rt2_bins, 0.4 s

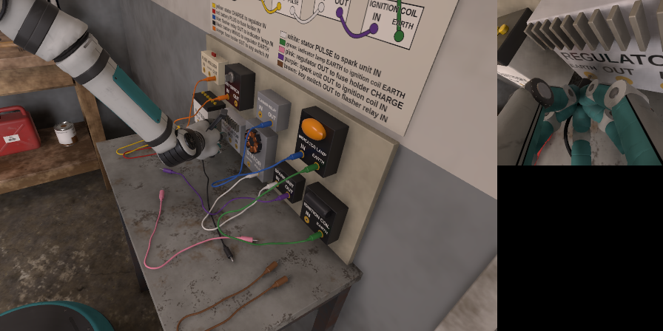R 727 -89 67, 81 44 -40, -33 -22 -92, 6, tips 0 -11 146, 9 -3 145, 6 8 146, -5 10 145, -10 -5 145. Base. Camera 216 -711 553, 59 55 -59, 71 -70 5

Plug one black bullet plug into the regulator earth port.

0 127 128 128 127 123 122 227 128 118 132 140 124 134 136 139 134 121 138 134 116 124 134 128 128 128
